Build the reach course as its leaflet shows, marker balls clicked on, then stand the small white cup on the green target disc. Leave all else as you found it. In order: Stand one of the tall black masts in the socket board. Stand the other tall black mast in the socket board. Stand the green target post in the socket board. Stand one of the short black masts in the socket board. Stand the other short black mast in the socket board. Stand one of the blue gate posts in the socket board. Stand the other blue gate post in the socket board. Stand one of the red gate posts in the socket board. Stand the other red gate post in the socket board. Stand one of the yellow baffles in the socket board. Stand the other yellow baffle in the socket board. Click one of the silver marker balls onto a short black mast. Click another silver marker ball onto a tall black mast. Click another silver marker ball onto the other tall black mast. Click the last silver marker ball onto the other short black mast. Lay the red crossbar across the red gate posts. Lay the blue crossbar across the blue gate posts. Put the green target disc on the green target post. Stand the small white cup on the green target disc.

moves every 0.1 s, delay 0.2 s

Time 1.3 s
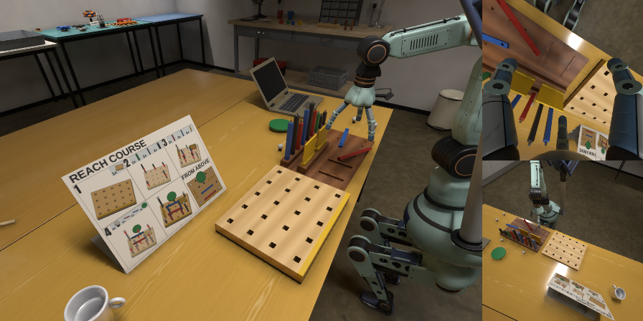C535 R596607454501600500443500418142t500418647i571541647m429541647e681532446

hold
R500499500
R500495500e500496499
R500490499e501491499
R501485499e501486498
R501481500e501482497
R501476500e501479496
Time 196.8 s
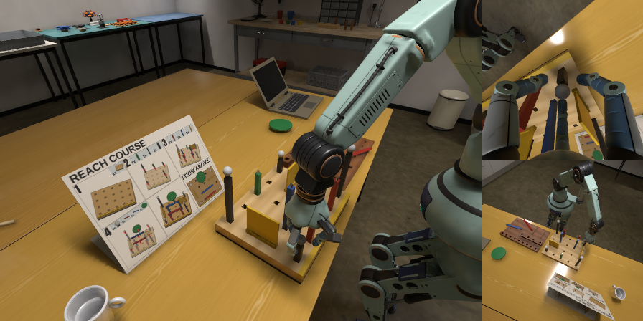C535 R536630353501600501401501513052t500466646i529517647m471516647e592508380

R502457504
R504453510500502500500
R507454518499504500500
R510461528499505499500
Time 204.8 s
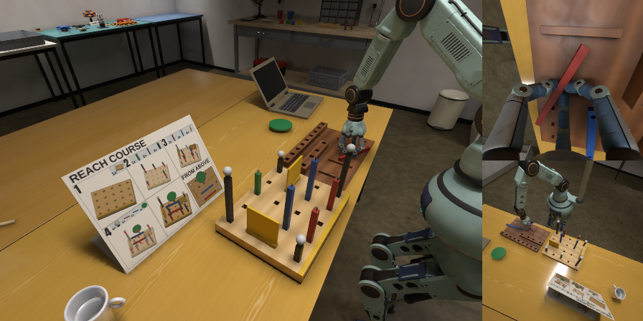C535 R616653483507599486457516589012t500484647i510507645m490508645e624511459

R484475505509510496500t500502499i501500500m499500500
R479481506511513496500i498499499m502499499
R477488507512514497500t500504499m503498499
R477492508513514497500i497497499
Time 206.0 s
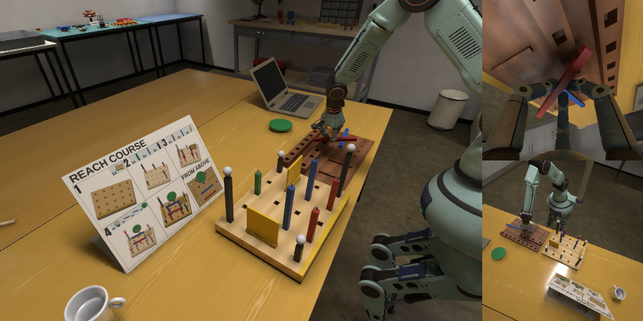C535 R592639492519595526506472596016t500483647i513509646m487508646e612505443

R478502507515513502500i501500500
R479503507515512503500t500502500i500499500m501499500
R480505506514511503500t500503499i498497499m503497499
R486511504510507503500t500504498i496497498m503497498
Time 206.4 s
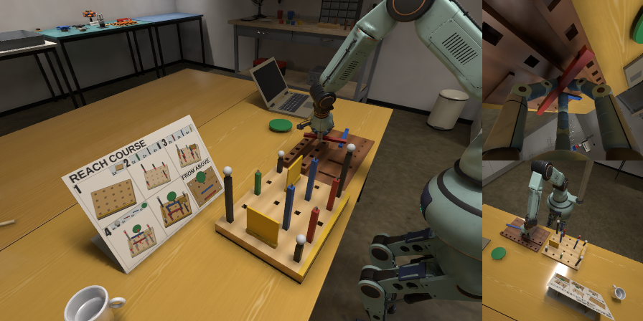C535 R583639495523588542525453584017t500483646i513509646m486509646e604510441

R492515503505504502500t500503499i498498499m502498499
R497510501t500502500i499499500m499500500
R500504500501500500500t500497501i503501502m497502502
R500500500
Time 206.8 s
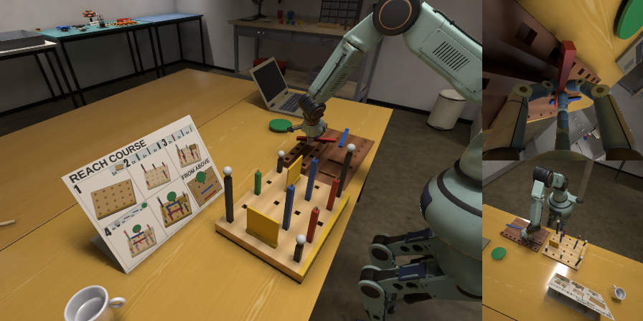C535 R576643498526581552536442573011t500486645i511507645m489507645e597517440

hold
R500500500
hold
R501499500498499500500t500492500i508505500m492504500
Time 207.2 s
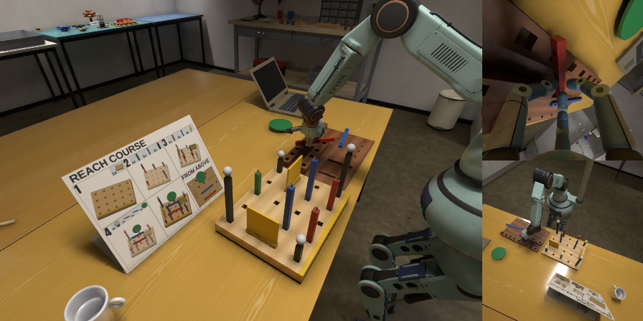C535 R576644498526581553536441572017t500483646i514508647m486508647e597518440

R502498502493495500500t500485500i514508500m486508500
R503496503488491500500
R504495504486489500500
R505496504486489500500
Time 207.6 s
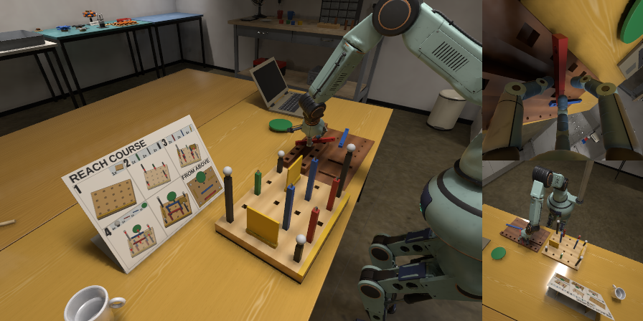C535 R577643498522586546531449580042t500470646i525514647m475514647e600516442

R504497504485488501500
R504499504486488502500
R504499504486488503500
R504499504486487503500
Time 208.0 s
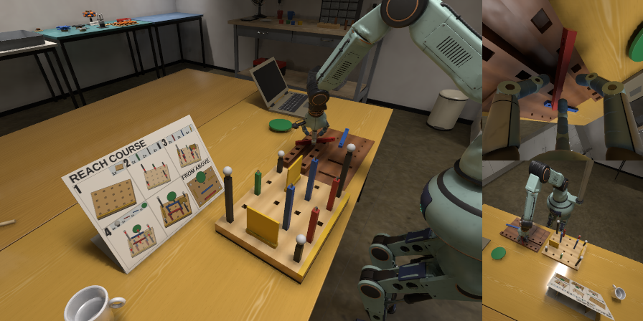C535 R578643499516593532518465592048t500468646i528516647m472516647e605513445

R505500504486487503500
R505501503487487504500
R504502503487487505500
R503504503489488505500
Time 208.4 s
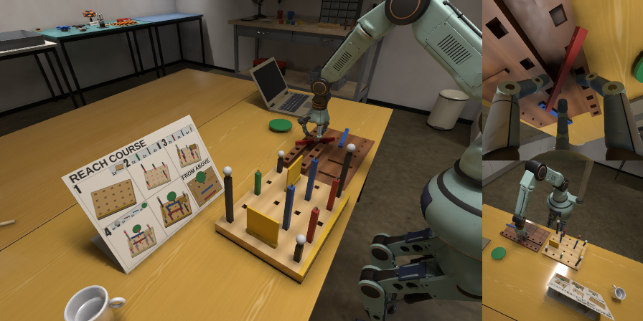C535 R580642500507599514501486599048t500468646i528516647m472516647e610512449

R502509502492492503500
R501512501496496501500
R501508501
hold
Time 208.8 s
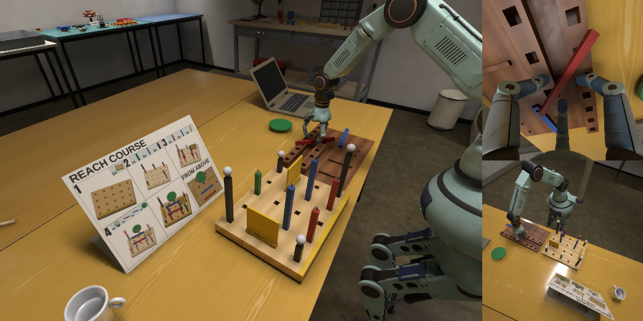C535 R581645501500600501487499599048t500468646i528516647m472516647e613515455

R500500500
hold
hold
R500501497
R501501495
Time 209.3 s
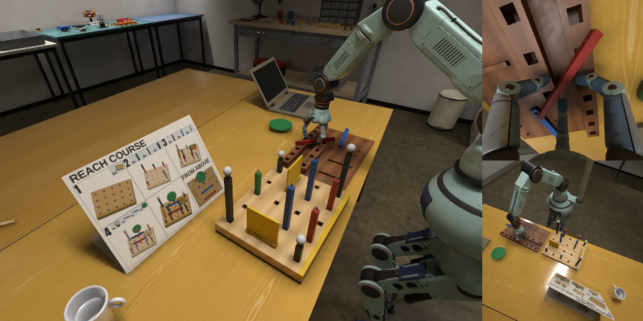C535 R581647501500600500486500599048t500468646i528516647m472516647e613516456

R501500494
R501498494
R500497494
R500497494
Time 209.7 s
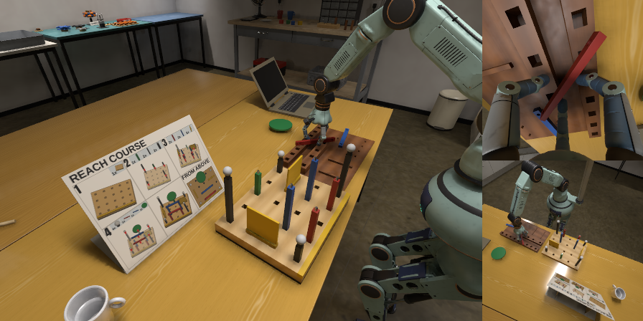C535 R581647499500600500486500599048t500468646i528516647m472516647e613515455

R501498494
R501498494
R501498494
R501498494
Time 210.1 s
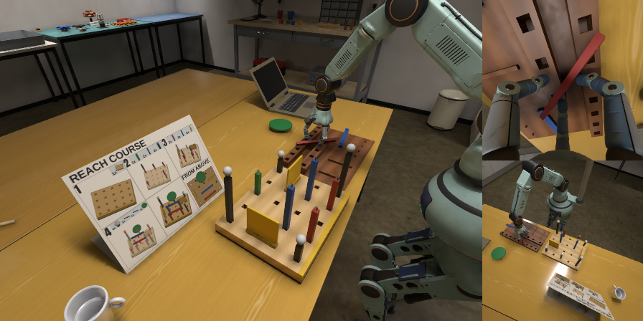C535 R582645496500600500486500599048t500468646i528516647m472516647e613513453

hold
hold
hold
R500500501
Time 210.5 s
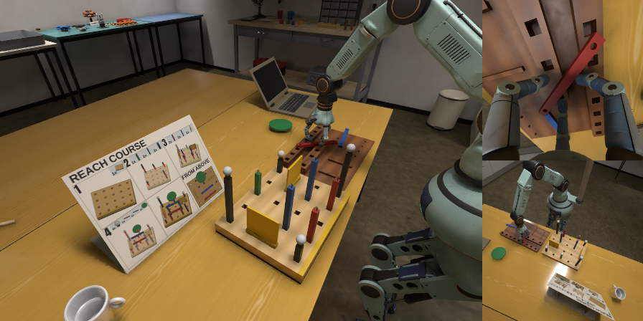C535 R582645495500600500486500599048t500468646i528516647m472516647e613512452

R500501503500501500500
R500502504
R499503504500501500500
R500504502
R500505500
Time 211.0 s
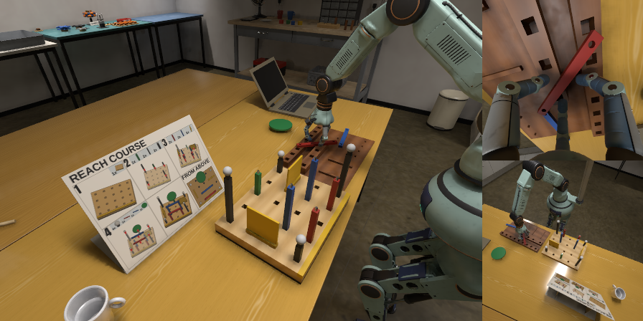C535 R582645496500600500487500599048t500468646i528516647m472516647e613513453

R500505500
R500505500
R500503500
hold
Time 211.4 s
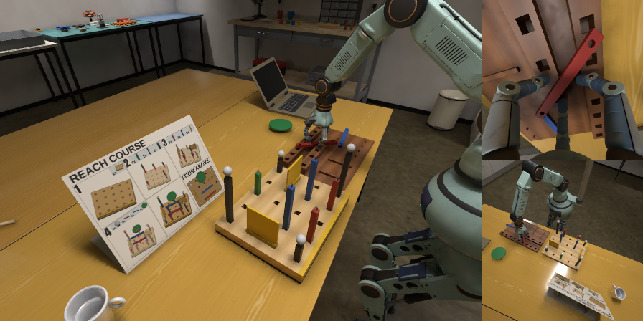C535 R582647496500600500488500599048t500468646i528516647m472516647e612515454

hold
R500501500499501500500
R500502501
R500504502499501499500
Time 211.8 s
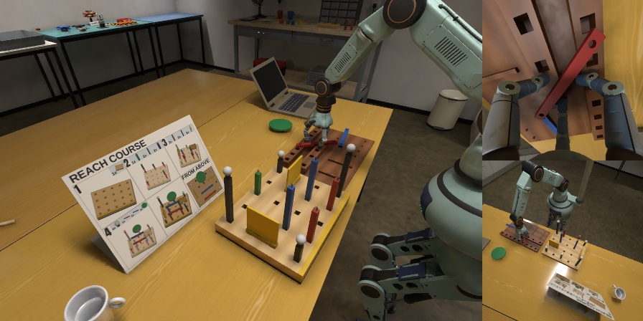C535 R582648496500600500488500599048t500468646i528516647m472516647e612515454

R499505502498501499500
R500500500500500500500
R500500499
hold
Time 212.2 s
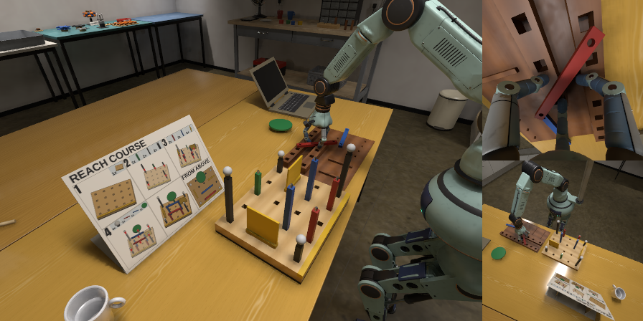C535 R582648497501600499489501599048t500468646i528516647m473516646e612516455

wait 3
R500501499t500507500i493496500m506497500
Rt500511500i489494500m510494500
Rt500512500i489494500
Rt500507500i495497499m509494500
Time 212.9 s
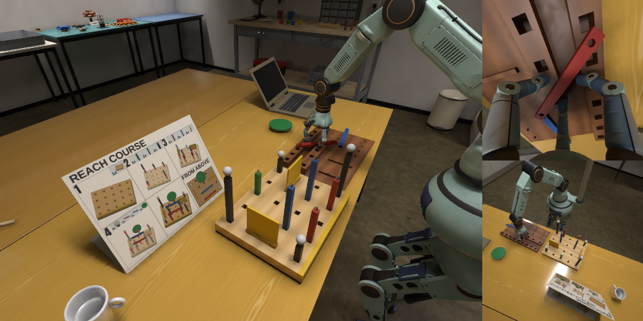C535 R582648496501600499489501599042t500471646i525514647m474516646e612516455

Rt500505500i495497499m504497500
Rt500499500i499499500m504497500
Rt500504498i495497498m504497498
Rt500509496i490493495m510494495
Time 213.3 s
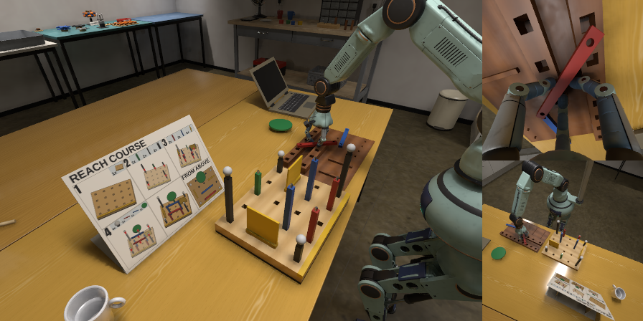C535 R582648496501600499489501599026t500479647i518511647m482511647e612515455

Rt500515493i485490491m514491491
Ri488491493m511492493
R500498501t500515493i494491495m505492496
R500489500t500514494i494492495m506492496
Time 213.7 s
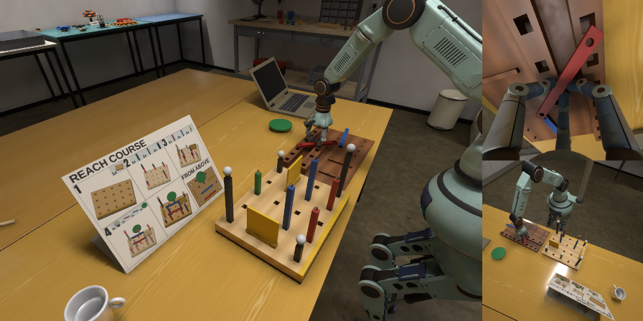C535 R582648496501600499489501599016t500480646i510509644m490509644e612516455

R499478498
R497466494500499500500
R493458488499497500500
R488457479499495500500
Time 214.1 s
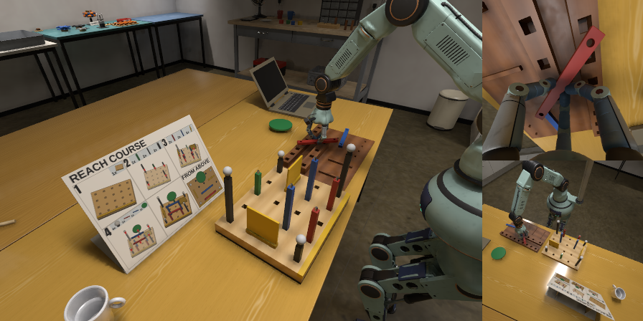C535 R581642496501600499489501599012t500480646i507509642m493509642e614509451

R483462471499493499500
R480469464499492499500
R478475461499491499500
R476479458499490500500
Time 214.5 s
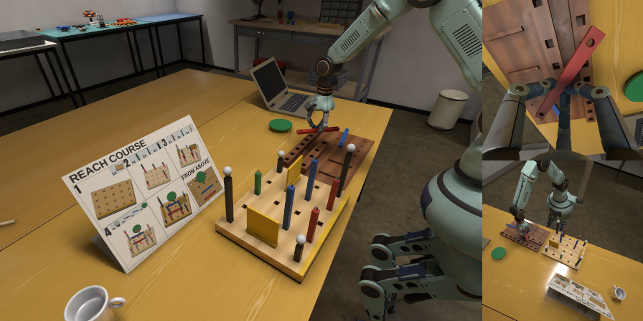C535 R577625487501600499481501598012t500480646i507509642m493509642e616501442

R475483457499491500500
R476485456498490499500
R478486455498490499500
R480486453498490500500
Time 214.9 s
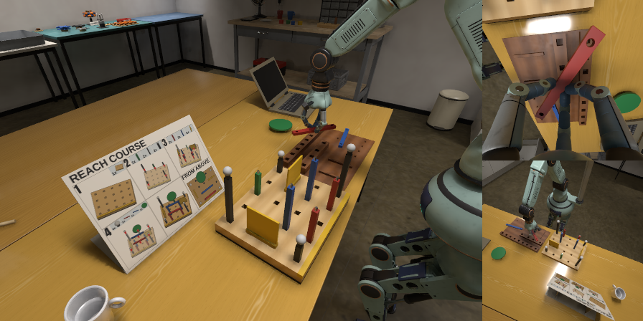C535 R565615467502600498466502594012t500480646i507509642m493509642e616493428

R483486452498490500500
R487485452499490500500
R490486451498489500500
R492486450498489500500
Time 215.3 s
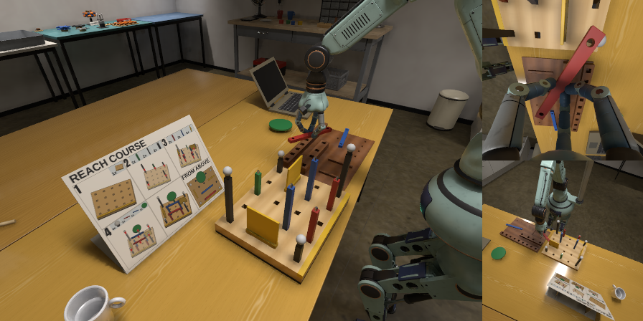C535 R558610448503600497454504589012t500480646i507509642m493509642e616490421

R495486450498490499500
R498486450498490499500
R500486450498490500500
R502488449498490500500
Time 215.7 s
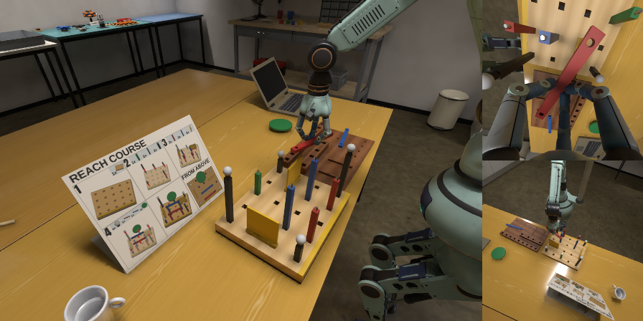C535 R555602424505600496438506579012t500480646i507509642m493509642e620485411

R503491449498490500500
R503497449498490499500
R503505451498491499500
R502519459498492500500
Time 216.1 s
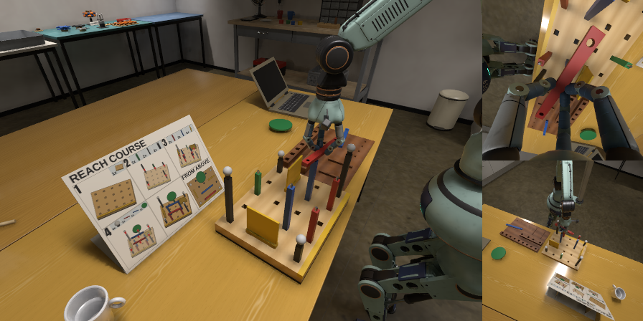C535 R556598404505600496428507569012t500480646i507509642m493509642e622483405

R502530470498494500500
R501531484
R500524495499499500500
R500513500
